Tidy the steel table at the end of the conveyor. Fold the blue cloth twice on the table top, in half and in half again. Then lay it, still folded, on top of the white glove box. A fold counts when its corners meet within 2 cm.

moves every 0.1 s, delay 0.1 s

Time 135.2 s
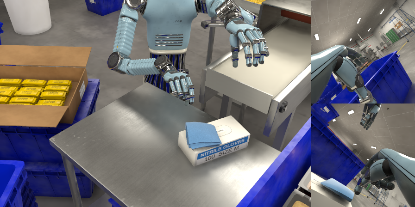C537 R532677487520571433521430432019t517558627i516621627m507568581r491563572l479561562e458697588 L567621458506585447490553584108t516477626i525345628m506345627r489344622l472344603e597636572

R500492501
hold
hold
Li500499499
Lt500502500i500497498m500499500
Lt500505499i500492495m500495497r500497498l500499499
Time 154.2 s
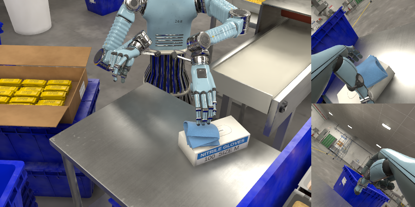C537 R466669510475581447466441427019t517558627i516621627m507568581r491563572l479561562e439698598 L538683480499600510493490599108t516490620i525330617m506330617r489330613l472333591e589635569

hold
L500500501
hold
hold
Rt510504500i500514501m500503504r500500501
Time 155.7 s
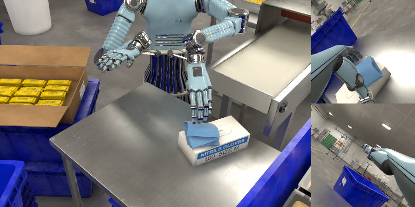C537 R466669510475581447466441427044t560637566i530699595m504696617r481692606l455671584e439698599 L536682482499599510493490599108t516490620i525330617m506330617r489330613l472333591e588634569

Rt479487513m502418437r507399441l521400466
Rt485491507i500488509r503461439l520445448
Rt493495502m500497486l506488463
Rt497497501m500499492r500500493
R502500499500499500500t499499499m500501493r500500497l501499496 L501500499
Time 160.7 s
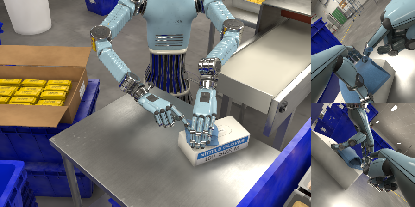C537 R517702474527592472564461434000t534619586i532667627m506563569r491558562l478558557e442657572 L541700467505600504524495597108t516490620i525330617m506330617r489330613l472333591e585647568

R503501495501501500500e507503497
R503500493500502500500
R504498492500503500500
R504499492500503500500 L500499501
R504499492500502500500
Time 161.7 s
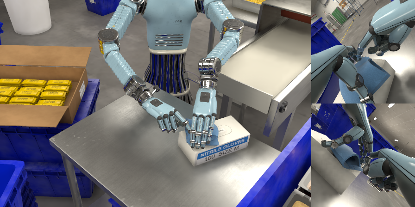C537 R520702466526592471561461431000t534619586i532667627m506563569r491558562l478558557e450659569 L541700467505600504524495597108t516490620i525330617m506330617r489330613l472333591e585647568

hold
R500500500
hold
R500497502
R499491506
R497486511
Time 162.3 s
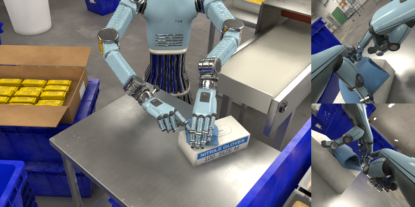C537 R520701467526592471561461431000t534619586i532667627m506563569r491558562l478558557e450658569 L541700467505600504524495597108t516490620i525330617m506330617r489330613l472333591e585647568

R495485516500499500500
R494488518500498500500
R495494519500497500500
R496501516
R498508511
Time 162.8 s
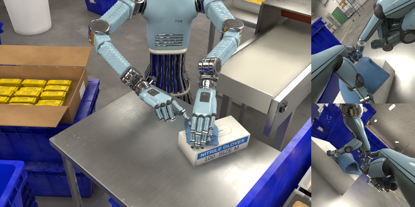C537 R517696476527592471562461432000t534619586i532667627m506563569r491558562l478558557e440650571 L541700467505600504524495597108t516490620i525330617m506330617r489330613l472333591e584647568

R500510506
R501510505
R500509504
R500508503
R500506500
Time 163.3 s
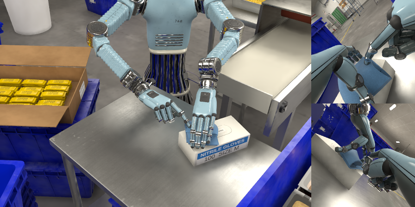C537 R517701479527592471562461432000t534619586i532667627m506563569r491558562l478558557e437652573 L541700467505600504524495597108t516490620i525330617m506330617r489330613l472333591e585647568

R501503497
R501501494
R502500492
R503500490i499499501
R503500489500501500500
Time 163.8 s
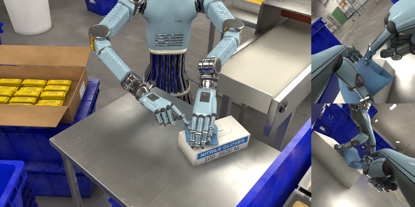C537 R518702476527592471563461433000t534619586i532667627m506563569r491558562l478558557e440656572 L541700467505600504524495597108t516490620i525330617m506330617r489330613l472333591e585647568

R503499489
R504499488
R504500489500501501500
R504500492500502500500i500500499
R503498495499502500500
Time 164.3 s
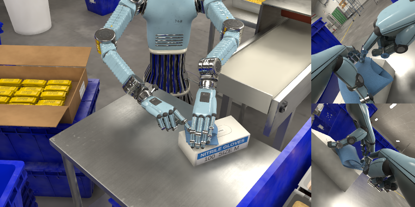C537 R520703469526592472562461432000t534619586i531666628m506563569r491558562l478558557e447659570 L541700467505600504524495597108t516490620i525330617m506330617r489330613l472333591e585647568

hold
R500499499500501500500
hold
hold
R495493504499499499500
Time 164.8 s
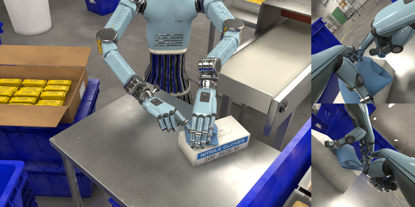C537 R520702468526592471560461430000t534619586i531666627m506563569r491558562l478558557e448658569 L541700467505600504524495597108t516490620i525330617m506330617r489330613l472333591e585647568

R489487506498498499500
R484487507498496498500 L500499499
R482490507497495497500 L499500497499500501500
R478493508496494496500 L497500497
R477496510496492495500 L495500499499500502500
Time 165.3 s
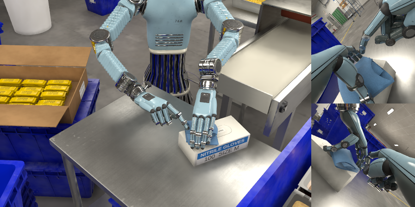C537 R513697471531590468563456436000t534619586i531666627m506563569r491558562l478558557e441661573 L540700466504600503524496597108t516490620i525330617m506330617r489330613l472333591e584648568

R480501514496490495500 L492499500499499503500
R484506517496489494500 L490499500499498503500
R489509517496490494500 L489499500498499502500
R494510515497493495500 L490499499
R498507509499496498500 L494500498
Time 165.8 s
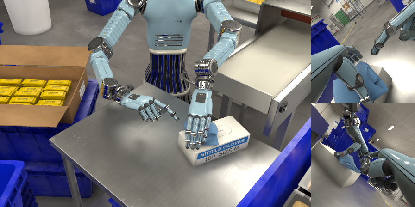C537 R504698479545584468568445452000t534619586i531666627m506563569r491558562l478558557e438674580 L535700466500600501523499597108t516490620i525330617m506330617r489330613l472333591e582649568

L498499496
L500499495
L500499495
L500499495
L500500496
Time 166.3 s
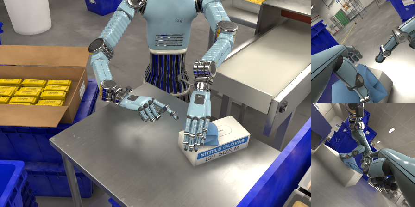C537 R504700481546583469569444453000t534619586i531666627m506563569r491558562l478558557e438676581 L534700463500600501523499597108t516490619i525330617m506330617r489330613l472333591e578649567

L500500498
L501500499
hold
hold
R502504509 L504500503500501499500
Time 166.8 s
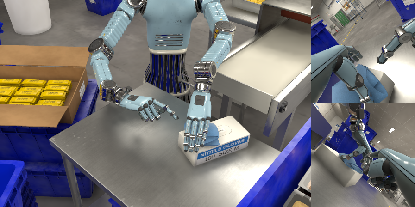C537 R504700481546583469569444453000t534619586i531666627m506563569r491558562l478558557e438676581 L534700462500600501523499597108t516490619i525330617m506330617r489330613l472333591e575649567

R505507517 L508500506500502497500
R507510518 L512499506501501497500
R509511516 L512499504502500498500e508494501
R511512512 L511500502
R512512509 L509499502501500499500
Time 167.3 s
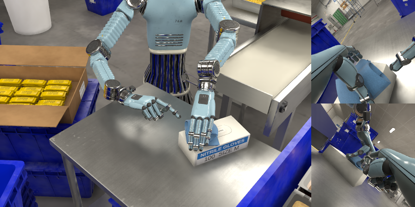C537 R508705488546583469569445453000t534619586i531666627m506563569r491558562l478558557e434680586 L539700464504600502524497597108t516490619i525330617m506330617r489330613l472333591e580648567

R512511507 L506500503
R512509505 L501499503501500500500
R512507501 L500499503
R510505498
R506502495
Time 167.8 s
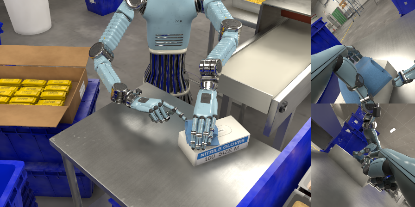C537 R514710490546583469569444453000t534619586i531666627m506563569r491558562l478558557e437685587 L541700466505600504524495597108t516490619i525330617m506330617r489330613l472333591e582647567

R503499493
R501499492
R501499491
R500499492
R500499493
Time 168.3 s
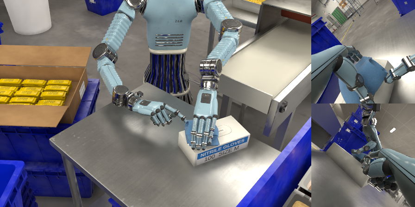C537 R516710486546583469569444454000t534619586i531666627m506563569r491558562l478558557e442684584 L541700466505600504524495597108t516490619i525330617m506330617r489330613l472333591e583647568

R500499494500500500500
R500499495
hold
R501499500
hold
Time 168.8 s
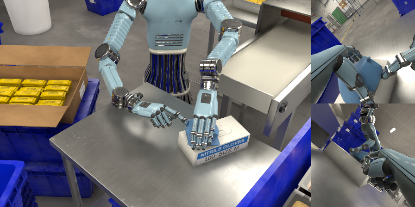C537 R516710483546583469569444454000t534619586i531666627m506563569r491558562l478558557e445683582 L541700466505600504524495597108t516490619i525330617m506330617r489330613l472333591e583647568

hold
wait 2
R494498503
R488495505
R485492503
R486490500
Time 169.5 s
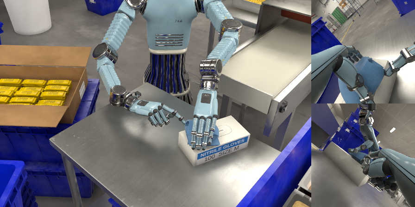C537 R512709485546583469569444453000t534619586i531666627m506563569r491558562l478558557e442683583 L541700466505600504524495597108t516490619i525330617m506330617r489330613l472333591e583647568

R486488497
R485486495
R486485492
R489486491
R494492494
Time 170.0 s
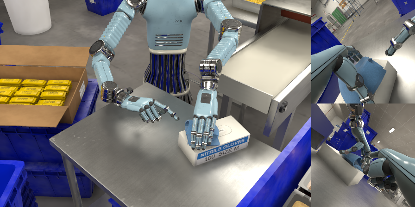C537 R505702482546583469569444454000t534619586i531666627m506563569r491558562l478558557e439679582 L541700466505600504524495597108t516490619i525330617m506330617r489330613l472333591e583647568

R498497498
hold
hold
R506503500499501499500
R511506500499502498500
R513507500499502498500
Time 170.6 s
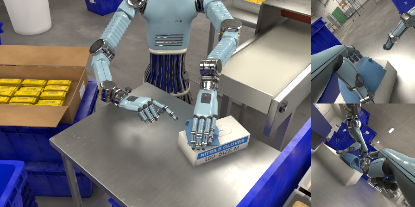C537 R505701481547583468568444453000t534619586i531666627m506563569r491558562l478558557e440678581 L541700466505600504524495597108t516490619i525330617m506330617r489330613l472333591e583647567

R513506499499502498500e506505500
R512506498498502499500
R512506497498501499500
R511505496499500498500
R511504496499500498500
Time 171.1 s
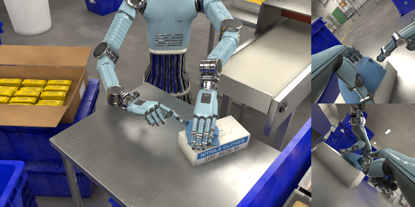C537 R512705479548580465565440453000t534619586i531666627m506563569r491558562l478558557e445682581 L541700466505600504524495597108t516490619i525330617m506330617r489330613l472333591e583647567

R511503496499500499500
R510501496
R509500495
R509500494500501500500
R507498493500502500500
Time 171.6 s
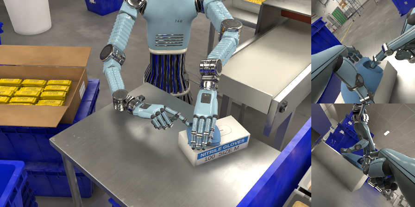C537 R517706477550579464564439454000t534619586i531666627m506563569r491558562l478558557e452683578 L541700466505600504524495597108t516490619i525330617m506330617r489330613l472333591e583647567

R504497492500504500500
R502496491500505500500
R502497491500505500500
R502498491499504500500
R502499491499504500500
